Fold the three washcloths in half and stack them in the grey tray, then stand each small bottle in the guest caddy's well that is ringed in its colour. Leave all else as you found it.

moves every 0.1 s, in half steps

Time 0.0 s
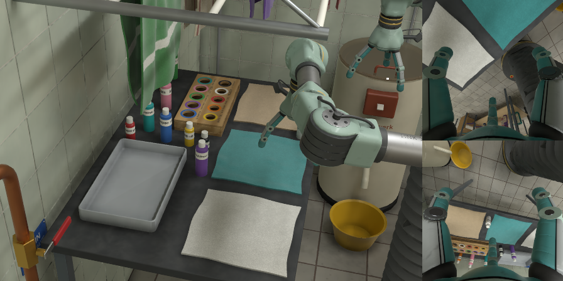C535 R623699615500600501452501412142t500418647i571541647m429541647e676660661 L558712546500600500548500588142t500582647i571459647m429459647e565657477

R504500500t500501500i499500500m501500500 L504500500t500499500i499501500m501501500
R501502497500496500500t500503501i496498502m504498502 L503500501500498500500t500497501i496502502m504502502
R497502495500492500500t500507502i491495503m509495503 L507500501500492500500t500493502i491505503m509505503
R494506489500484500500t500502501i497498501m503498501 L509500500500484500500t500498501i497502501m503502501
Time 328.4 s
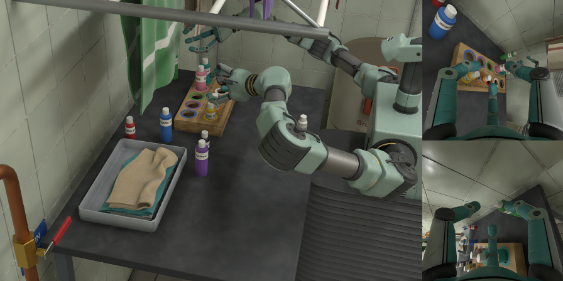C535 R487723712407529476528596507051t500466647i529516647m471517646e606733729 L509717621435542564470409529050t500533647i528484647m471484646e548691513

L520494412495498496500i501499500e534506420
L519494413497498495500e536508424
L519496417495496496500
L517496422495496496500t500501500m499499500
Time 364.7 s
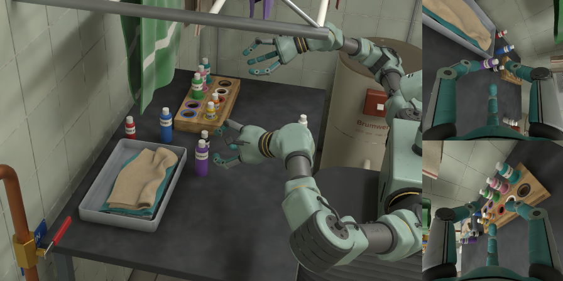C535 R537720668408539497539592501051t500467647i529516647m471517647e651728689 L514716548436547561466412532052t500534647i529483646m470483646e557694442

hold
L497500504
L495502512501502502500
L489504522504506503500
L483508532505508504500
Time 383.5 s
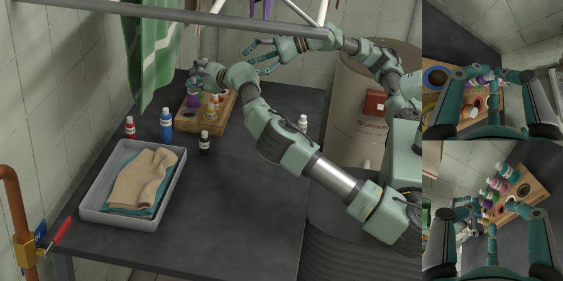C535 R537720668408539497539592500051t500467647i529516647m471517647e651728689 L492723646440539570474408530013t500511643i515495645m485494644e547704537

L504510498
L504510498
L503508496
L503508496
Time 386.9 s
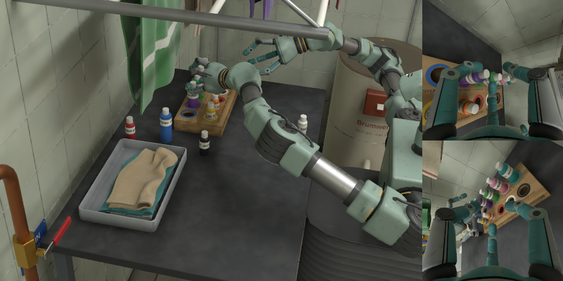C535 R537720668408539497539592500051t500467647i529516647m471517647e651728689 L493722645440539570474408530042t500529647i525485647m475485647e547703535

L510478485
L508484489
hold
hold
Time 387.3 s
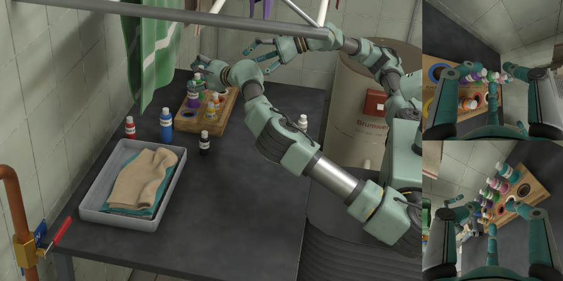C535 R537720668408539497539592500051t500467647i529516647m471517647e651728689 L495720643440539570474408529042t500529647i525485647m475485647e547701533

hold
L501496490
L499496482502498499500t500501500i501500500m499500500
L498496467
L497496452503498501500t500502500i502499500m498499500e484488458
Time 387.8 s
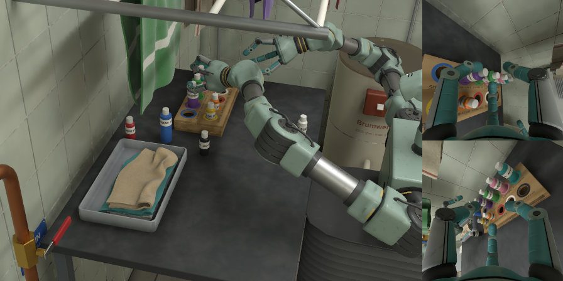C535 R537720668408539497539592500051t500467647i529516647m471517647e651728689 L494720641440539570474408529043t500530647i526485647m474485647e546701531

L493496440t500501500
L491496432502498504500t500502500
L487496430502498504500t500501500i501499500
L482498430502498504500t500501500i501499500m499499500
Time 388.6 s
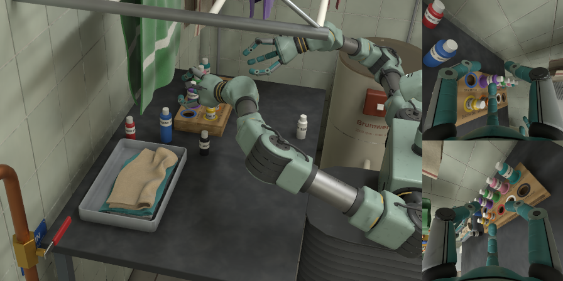C535 R537720668408539497539592500051t500467647i529516647m471517647e651728689 L488720621437536569476407526049t500533647i528483647m472483647e539699511

L470504437501496502500t500501500e488506452
L468506438501496502500i501500500m499500500e489506451
L465508444
L463508452
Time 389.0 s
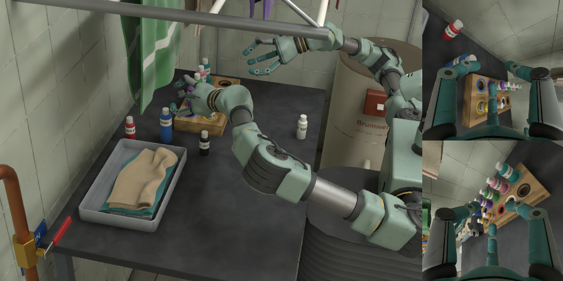C535 R537719668408539497539592500051t500467647i529516647m471517647e651728689 L483721611435535568476406525052t500534647i529483647m470483647e537700503

L467508464
L472504474
L482502484
hold
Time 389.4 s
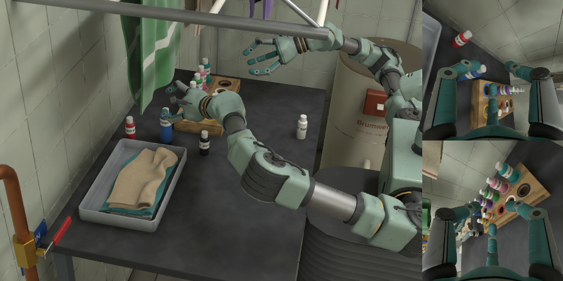C535 R537720668408539497539592500051t500467647i529516647m471517647e651728689 L478722607435535568476406525052t500534647i529483647m470483647e536702499

hold
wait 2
L500498500
L496502502
L492508507
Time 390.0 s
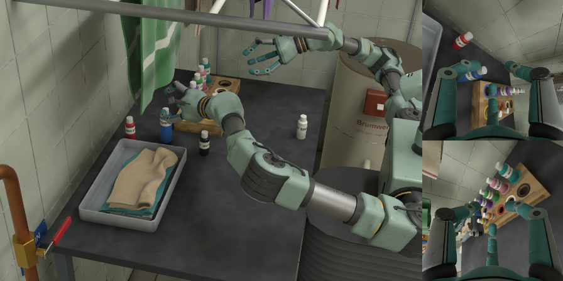C535 R537720668408539497539592500051t500467647i529516647m471517647e651728689 L477722607435535568476406525052t500534647i529483647m470483647e536702499

L489514508
L485518510501498502500
L484520513
L486522512
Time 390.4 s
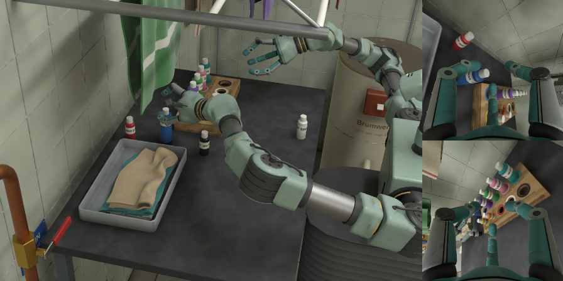C535 R537720668408539497539592500051t500467647i529516647m471517647e651728689 L475725609435534568476406525052t500534647i529483647m470483647e535705502

L488522511
L490518507
L494514506
hold
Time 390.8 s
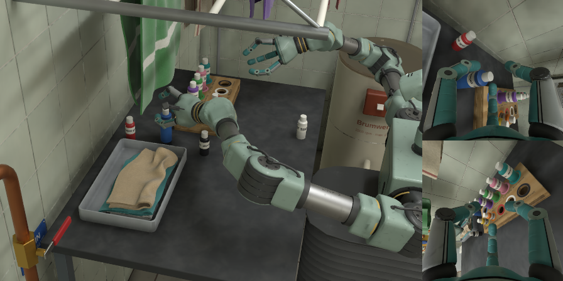C535 R537720668408539497539592500051t500467647i529516647m471517647e651728689 L473729611434534567476406524052t500534647i529483647m470483647e535708504

hold
hold
hold
L502498499t500498499i498501499m502501499
L504500500t500494498i493504498m507504498
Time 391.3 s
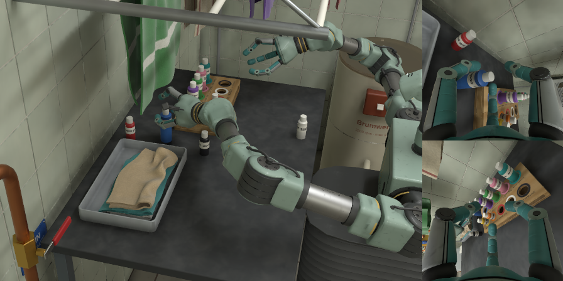C535 R537720668408539497539592500051t500467647i529516647m471517647e651728689 L473729611434534567476406524049t500532646i528484646m471484646e535708504

Lt500495500i496502500m504502500
Li497502501m503502501
Lt500497501i498501501m503501501
Lt500498499i497502499m503502499
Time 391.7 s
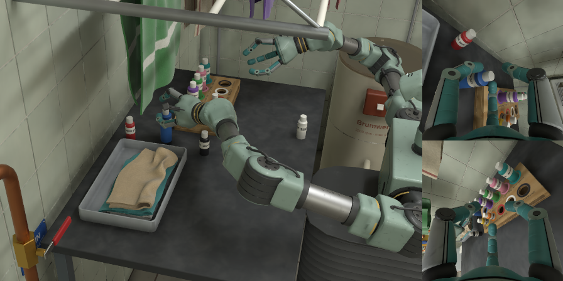C535 R537720668408539497539592500051t500467647i529516647m471517647e651728689 L473730611434534567476406524039t500527647i524486647m476486647e535709505

Lt500494498i491505497m508505497
Lt500498499i497501499m502502499
Lt500496500i495503499m505503499
Lt500503501i502499501m498498501
Lt500499500i498502500m503501500
Lt500500501i502499502m499499502
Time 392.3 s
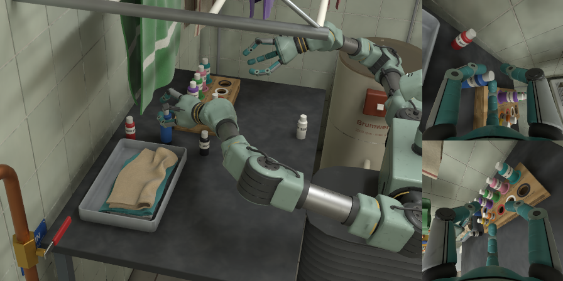C535 R537720668408539497539592500051t500467647i529516647m471517647e651728689 L473730611434534567476406524029t500524646i518490645m481489645e535709505

Lt500497500i498501500m502501500
Lt500494498i493504497m507504497
Lt500500501i501499500m499500500
Lt500500501i502499501m499499501
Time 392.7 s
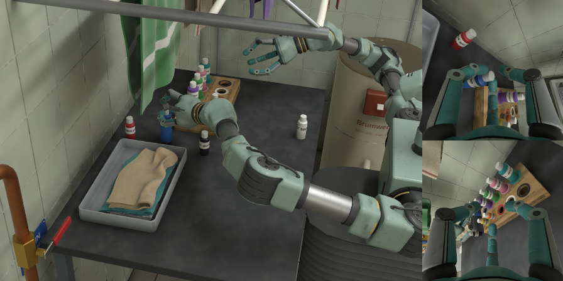C535 R537720668408539497539592500051t500467647i529516647m471517647e651728689 L473730611434534567476406524025t500521646i517490645m483490645e535709505

Lt500501500i499500500m501501500
Lt500495497i492504497m507504497
Lt500492496i489506495m511506495
Lt500498501i503498501m497498501
Lt500501503m497497502
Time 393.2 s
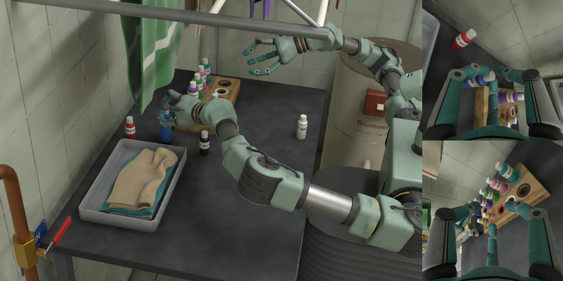C535 R537720668408539497539592500051t500467647i529516647m471517647e651728689 L473730611434534567476406524018t500516644i516492645m484492645e535709505

Lt500501503i503497502
Lt500497501
Lt500499499i498501499m502501499
Lt500495498i492504497m508504497
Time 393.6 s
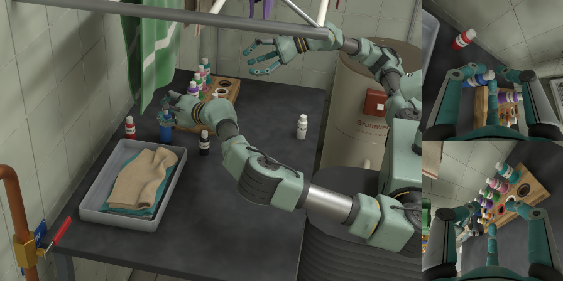C535 R537720668408539497539592500051t500467647i529516647m471517647e651728689 L473730611434534567476406524023t500516646i519489646m482490646e535709505

Lt500498500i496502500m504502500
Lt500501501i502499501m498499501
Lt500500499i497501499m503501499
Lt500496498i492504496m508504496
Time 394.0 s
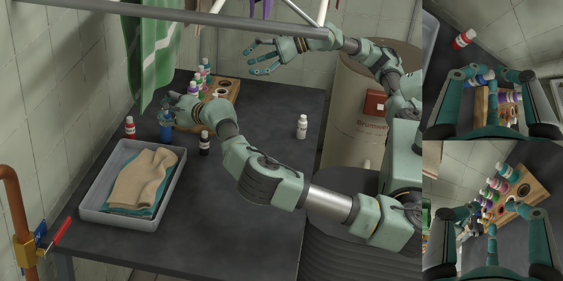C535 R537720668408539497539592500051t500467647i529516647m471517647e651728689 L473730611434534567476406524019t500515646i517491646m484491646e535709505

Lt500493496i489506494m511506494
hold
Lt500496498i489504495m511504495
hold
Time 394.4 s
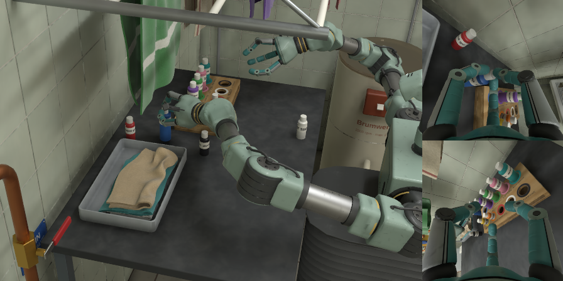C535 R537720668408539497539592500051t500467647i529516647m471517647e651728689 L473730611434534567476406524011t500509643i515494645m485494645e535709505

hold
hold
L502492499500502500500
L502484499
L500474500497502499500
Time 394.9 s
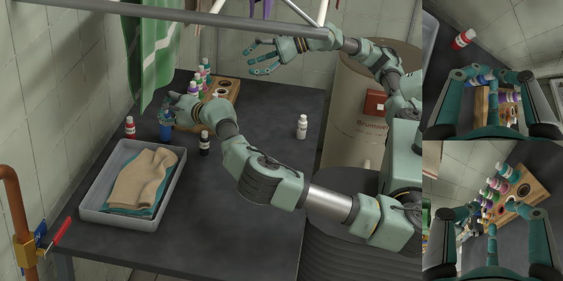C535 R537720668408539497539592500051t500467647i529516647m471517647e651728689 L473729611435534568476406525011t500509643i515494645m485494645e535708505

L502466499
L508458502
L517454507e515464515
L526454513e516466516
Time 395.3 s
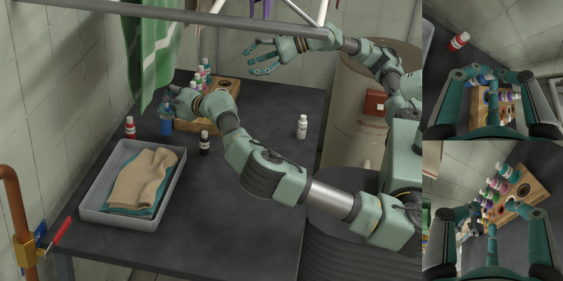C535 R537720668408539497539592500051t500467647i529516647m471517647e651728689 L474724612435535568476406526011t500509643i515494645m485494645e536704506

L533458519
L535472527500502500500
L536482533
L534490538500504500500
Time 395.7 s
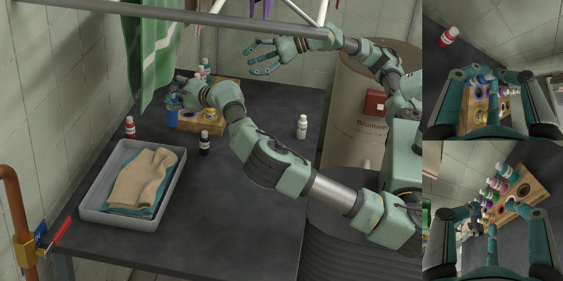C535 R537719668408539497539592500051t500467647i529516647m471517647e651728689 L479719616436535568476406526011t500509643i515494645m485494645e538700509

L534492541500504500500
L535494543500504500500
L532494542500504500500
L533496544500506500500
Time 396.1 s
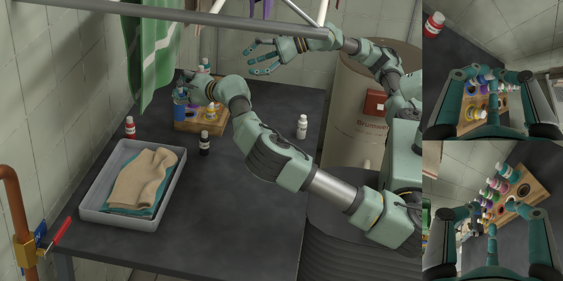C535 R537720668408539497539592500051t500467647i529516647m471517647e651728689 L484719623437536569476407527011t500509643i515494645m485494645e540699514

L532498542500506500500
L529500541500506500500
L525500534
L520502528500504500500
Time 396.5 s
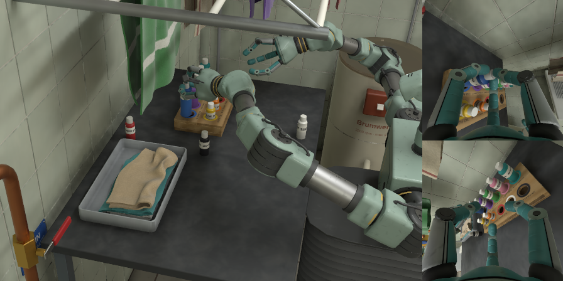C535 R537720668408539497539592500051t500467647i529516647m471517647e651728689 L488719630440536571477407528011t500509643i515494645m485494645e541700520

L514500517m511502495
Lt500498500
L506498503
hold
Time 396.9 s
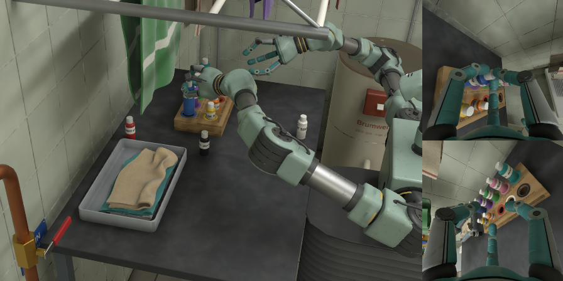C535 R537720668408539497539592500051t500467647i529516647m471517647e651728689 L490719633440536572477407528011t500509643i515494645m486494645e542700522

Lm511503495
hold
Li488503495
hold
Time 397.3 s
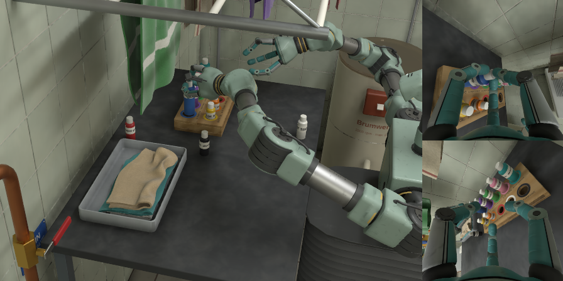C535 R537720668408539497539592500051t500467647i529516647m471517647e651728689 L490719633440536572477407528011t500508644i515493645m486494645e542700522

L501500497503500501500
L499502498504500503500
L498504496506500503500t500498499
L500504496
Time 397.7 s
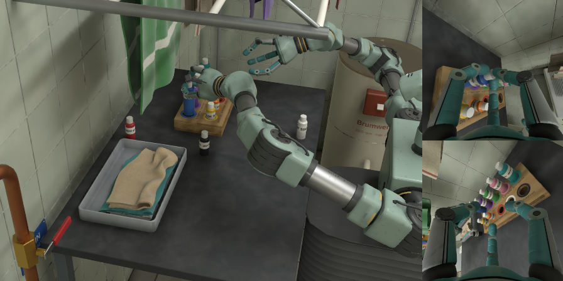C535 R537720668408539497539592500051t500467647i529516647m471517647e651728689 L489720633440534572478406526011t500508644i515493645m486494645e541701522

L502504495i488502495
L503504496
L504508498
L504510498i489503495
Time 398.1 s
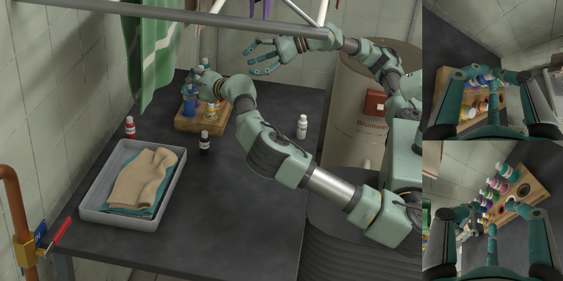C535 R537720668408539497539592500051t500467647i529516647m471517647e651728689 L489721633440533573479406525011t500508644i515493645m485494645e541703521

L503512496e499506503
L503512496
L503510496
L501510497m512502495
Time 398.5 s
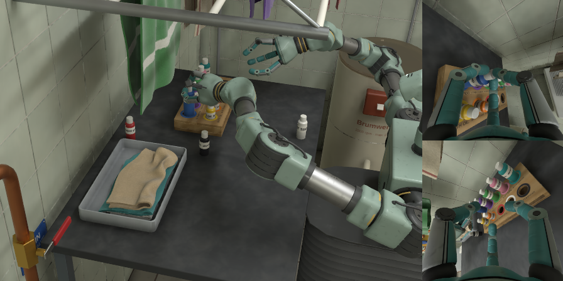C535 R537720668408539497539592500051t500467647i529516647m471517647e651728689 L490724633440533573479406525011t500508644i515493645m486494645e540703521

L501510497
L501510497
L504510498
L504508498
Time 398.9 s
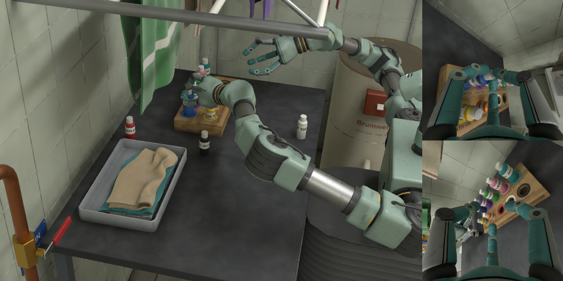C535 R537720668408539497539592500051t500467647i529516647m471517647e651728689 L489726633440533573479406525011t500508643i515493645m486493645e540705521

L504508498
L503506496
L503506496
hold
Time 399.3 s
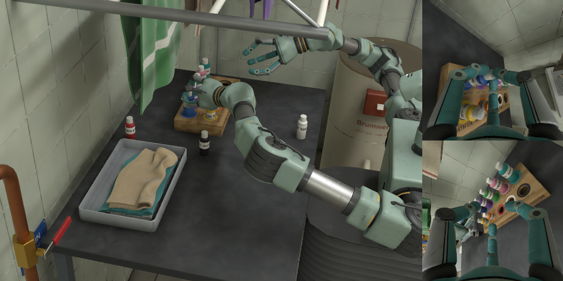C535 R537720668408539497539592500051t500467647i529516647m471517647e651728689 L490727633440533573479406525011t500508644i515493645m486493645e539706521

hold
L501500497i488502495
L501496497
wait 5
Li489503495m511503495
Lt500499499i495501498m505501498
L502492499t500501500i500499500m500499500
L502490499t500502500i501499500m499499500
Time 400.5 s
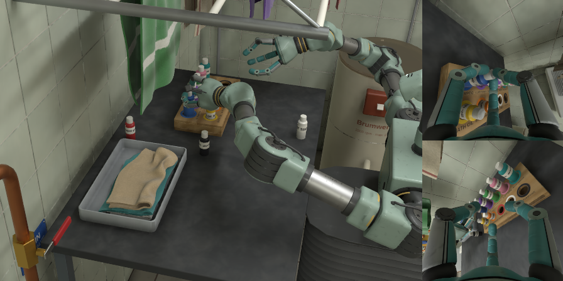C535 R537720668408539497539592500051t500467647i529516647m471517647e651728689 L490727633440533573479406525012t500509643i516493645m485493645e539706521

L501488497t500501500
L503488496t500502500i501500499m499500499
L503488496
L503486496t500514502i509494501m491494501
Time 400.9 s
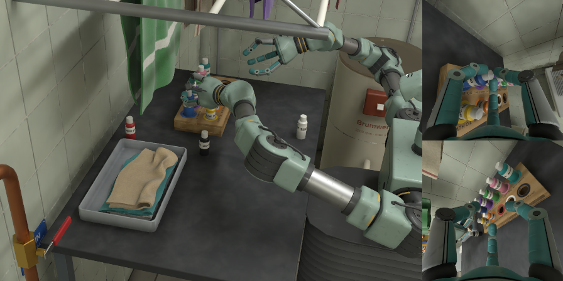C535 R537720668408539497539592500051t500467647i529516647m471517647e651728689 L490726633440533573479406525016t500511643i517492645m483492645e540705521

L504486495t500516502i510493501m490493501
L507484492t500514502i506495501m493494501
L508482489
L509478488t500503501
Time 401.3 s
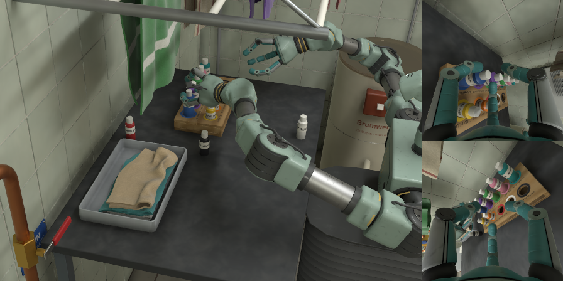C535 R537720668408539497539592500051t500467647i529516647m471517647e651728689 L490724632440533573479406525040t500527646i525486646m475486646e540704520

L510474485
L510474485
L512478484t500501500
L513482482500498500500
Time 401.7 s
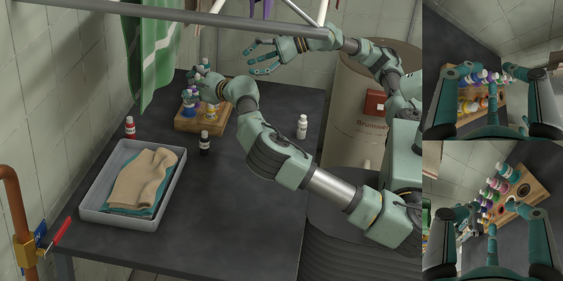C535 R537720668408539497539592500051t500467647i529516647m471517647e651728689 L491721630440533573479406525041t500529647i525486646m475486646e540701518

L517488473t500502500i501499500m499499500
L525490457499496498500
L531490440496494497500t500502500i502498500m498499500
L537486425495492496500
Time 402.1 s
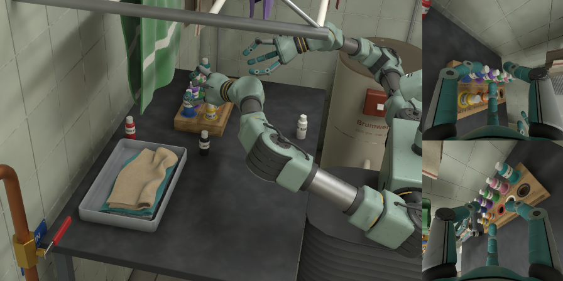C535 R537720668408539497539592500051t500467647i529516647m471517647e651728689 L495719625439534571478406525045t500531647i526485646m474485646e540698513

L538486416493490495500t500502500i502499500e508456434
L535486408492490493500m499499500e510456431
L530488404493488492500m499499500e514456429
L525488403493488490500
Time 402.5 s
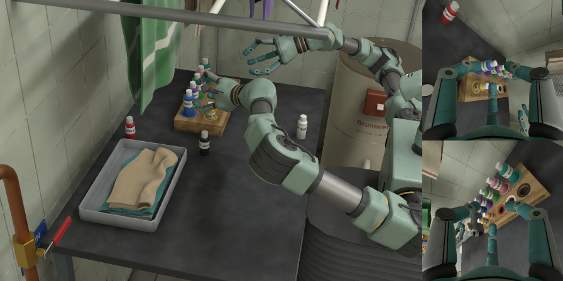C535 R537719668408539497539592500051t500467647i529516647m471517647e651728689 L500717611436538567473408527048t500532647i528484646m472484646e541691501

L522488402493486490500t500501500i501499500m499499500
L519488401493484490500
L516488400493484490500t500501500i501499500m499499500
L514488399494484489500
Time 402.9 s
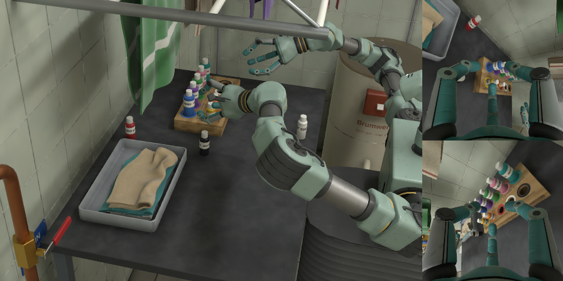C535 R537720668408539497539592500051t500467647i529516647m471517647e651728689 L503716596433544560467410528050t500533647i528483646m471483646e544686490

L512488400494484489500t500501500i501500500m499500500e524474430
L509488399494484489500e525476432
L507488400493486490500t500501500i501499500m499500500e526478431
L505490400493486492500e526484431
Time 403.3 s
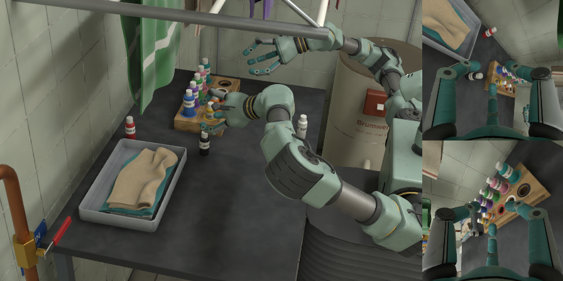C535 R537719668408539497539592500051t500467647i529516647m471517647e651728689 L504715580431549553459413528052t500534647i529483646m471483646e548682478

L503490401493486492500t500501500i501499500m499499500
L500490400495484491500
L500490400494484489500t500501500i501500500m499499500
L496488400494486489500
